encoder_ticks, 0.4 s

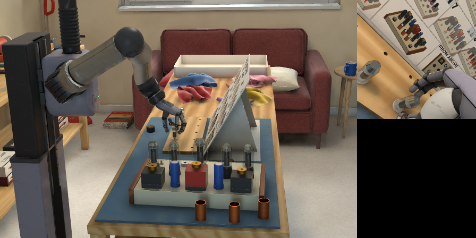R joints 126 17 53 132 -114 -69 127, 394 8 56, 0 -1 -100, 99 -17 0, 34, tips 13 16 105, 20 63 105, 6 63 106, -8 34 56. Torso joints 732. Base. Camera 669 -1846 718, -13 94 -31, 99 13 -3
3482,2243,2655,3548,754,1262,3498,34,13,16,105,20,63,105,6,63,106,-8,34,56,732,0,0,2048

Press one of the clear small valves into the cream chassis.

3482,2243,2655,3548,754,1262,3498,14,13,27,104,20,54,105,5,53,105,-9,34,55,732,0,0,2048
